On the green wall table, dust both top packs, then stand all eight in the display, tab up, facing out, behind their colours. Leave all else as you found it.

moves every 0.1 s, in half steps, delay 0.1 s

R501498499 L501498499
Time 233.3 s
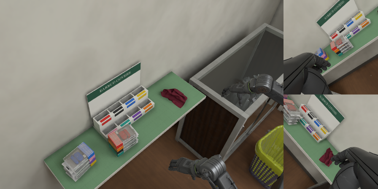C549 R626755466500600500420500561081t513490603i518589604m503589605r489590602l476588586e708748432 L554754367500600500580500440080t513510603i518411604m503410605r489410602l476412586e611748300

L501496499
R501492499e497494500 L501492499e499494501
R501484499e499484501 L501484499e499484501
R503474497e499474501 L504474499e500474500
R503464497e499466501 L503464497e500464500
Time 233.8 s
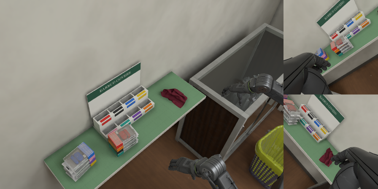C549 R626754466500600500420500561081t513490603i518589604m503589605r489590602l476588586e707747432 L553753367500600500580500440080t513510603i518411604m503410605r489410602l476412586e611747300

R504454499e499456501 L503456497e499456501
R503446500e497450500 L501446499e497450503
R501438499e494446500 L501438499e497446506
R501432499e490442496 L501430499e500442511
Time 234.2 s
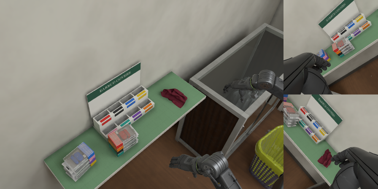C549 R626747465500600500420500561081t513490603i518589604m503589605r489590602l476588586e708740432 L554746366500600500580500440080t513510603i518411604m503410605r489410602l476412586e611740300

R501432499e490442496 L503432500e501442510
R501440499e494444500 L503438500e500444506
R501442499e496444498 L503442500e501444504
R503446500e500446503 L501446499e497446500
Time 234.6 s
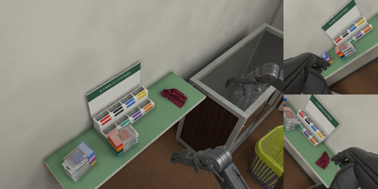C549 R626737465500600500420500561081t513490603i518589604m503589605r489590602l476588586e706731431 L554735367500600500580500440080t513510603i518411604m503410605r489410602l476412586e611731301

R503442500e497444500 L501442499e500444503
R504444499e500446503 L503444497e497446500
R503442497e497444500 L503442497e500444503
R503444497e499446501 L503446497e497446500
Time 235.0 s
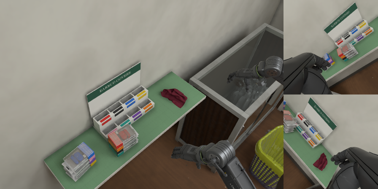C549 R626728466500600500420500561081t513490603i518589604m503589605r489590602l476588586e707722432 L553726367500600500580500440080t513510603i518411604m503410605r489410602l476412586e611721302

R501442499e496444498 L501444499e500446503
R501444499e497446503 L501444499e499446501
R501442499e497444500 L503442500e498444504
R501444499e499446501 L503444500e497446500
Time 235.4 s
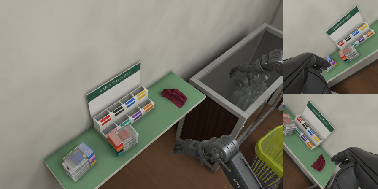C549 R626718466500600500420500561081t513490603i518589604m503589605r489590602l476588586e706712431 L553717367500600500580500440080t513510603i518411604m503410605r489410602l476412586e611712301

R503442497e496444498 L504442499e500444503
R503444497e497446500 L503444497e500446503
R503444497e499446501 L503444497e500446503
R503444500e497446500 L501442499e498446504
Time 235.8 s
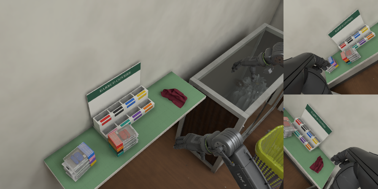C549 R626709465500600500420500561081t513490603i518589604m503589605r489590602l476588586e706703431 L554708367500600500580500440080t513510603i518411604m503410605r489410602l476412586e611703301

R503444500e497446503 L501444499e496446501
R503444500e497446503 L501444499e497446503
R501446499e498448504 L503446497e496448498
R503444497e497446503 L503444497e499446501
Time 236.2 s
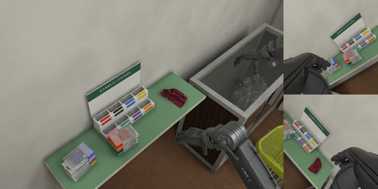C549 R626700466500600500420500561081t513490603i518589604m503589605r489590602l476588586e707694431 L553699367500600500580500440080t513510603i518411604m503410605r489410602l476412586e611694301

R503444497e499446501 L503444497e499446501
R503444497e499446501 L503444500e497446503
R501444499e497446500 L503442500e498444504
R501442499e497444500 L503442500e498444504
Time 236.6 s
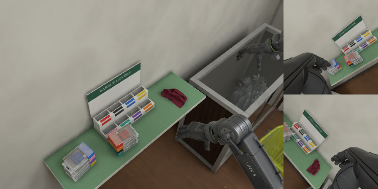C549 R626691465500600500420500561081t513490603i518589604m503589605r489590602l476588586e707685432 L554690367500600500580500440080t513510603i518411604m503410605r489410602l476412586e611685301

R501442499e497444500 L503442497e499444501
R503442497e497444500 L503442497e499444501
R503444497e499446501 L503444497e497446500
R504442499e497446500 L503442497e498446504
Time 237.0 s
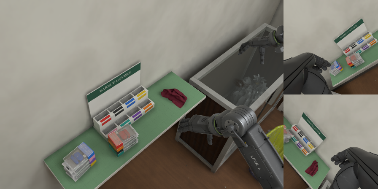C549 R626682466500600500420500561081t513490603i518589604m503589605r489590602l476588586e707676432 L554680367500600500580500440080t513510603i518411604m503410605r489410602l476412586e611675301

R503444500e497446503 L501444499e497446503
R503450500e501446504 L501450499e497446497
R501458499e506448506 L503458500e496448493
R503466497e506458503 L503466497e497458494
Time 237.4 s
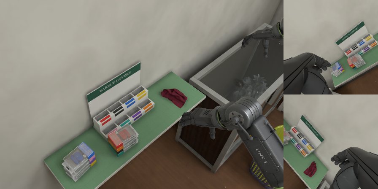C549 R626673466500600500420500561081t513490603i518589604m503589605r489590602l476588586e707667432 L553671367500600500580500440080t513510603i518411604m503410605r489410602l476412586e611666301

R503476497e501472501 L503476497e499472499
R503484497 L503484497
hold
hold
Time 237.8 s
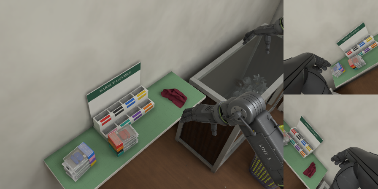C549 R626668466500600500420500561081t513490603i518589604m503589605r489590602l476588586e708661432 L554667367500600500580500440080t513510603i518411604m503410605r489410602l476412586e611660300

hold
hold
L503498497
hold
B501501500
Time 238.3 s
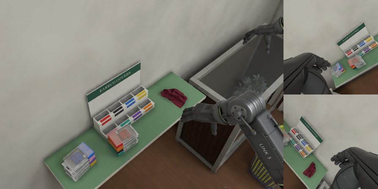C549 R626668466500600500420500561081t513490603i518589604m503589605r489590602l476588586e708661432 L554667367500600500580500440080t513510603i518411604m503410605r489410602l476412586e611660300

B505503501
B512507503
B519511504
B526516505
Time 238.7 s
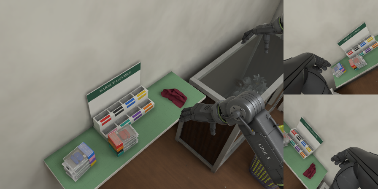C549 R623668466500600500420500560081t513490603i518589604m503589605r489590602l476588586e704661432 L551666366500600500580500440080t513510603i518411604m503410605r489410602l476412586e608660300

B533520507
B539523509
B544526510
B549529510
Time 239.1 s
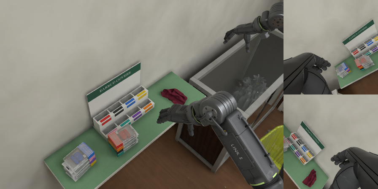C549 R602668466500600500419500558081t513490603i518589604m503589605r489590602l476588586e687661434 L532667365500600500581500442080t513510603i518411604m503410605r489410602l476412586e594660301

B552531511
B555533512
B557534512
B558535512
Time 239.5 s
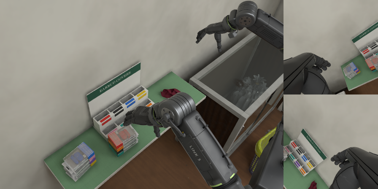C549 R573668466500600500417500556081t513490603i518589604m503589605r489590602l476588586e659661437 L506667363500600500583500444080t513510603i518411604m503410605r489410602l476412586e570660300

B558535513
B557535513
B555533512
B552531511
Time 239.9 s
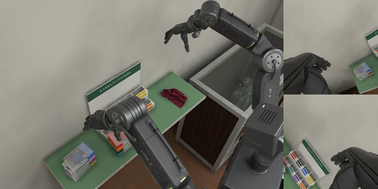C549 R539668464500600500415500553081t513490603i518589604m503589605r489590602l476588586e628661438 L476667358500600500585500448080t513510603i518411604m503410605r489410602l476412586e544660298

B549529510
B545527509
B539524508
B533520507
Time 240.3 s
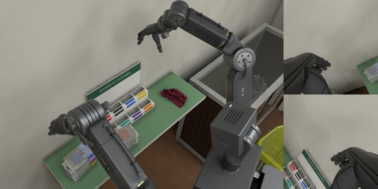C549 R512668462500600500413500550081t513490603i518589604m503589605r489590602l476588586e601661439 L453667354500600500587500450080t513510603i518411604m503410605r489410602l476412586e521660296

B527516506
B520512505
B513507503
B506503501
